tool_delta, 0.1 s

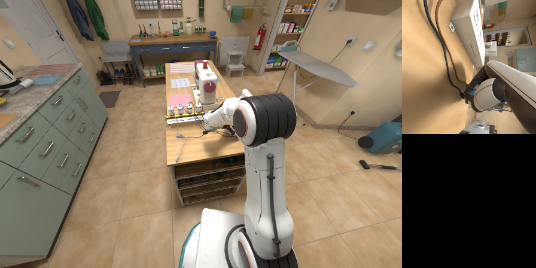R 256 660 601, 68 71 -19, 27 0 96, 0, tips 16 58 173, 25 73 175, 9 63 93, -13 58 83, -31 59 75. Camera 686, 0 74 68, 100 0 0

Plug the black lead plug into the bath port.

R493500493500500500501t503488502i498513502m500499507r499500504l501497504
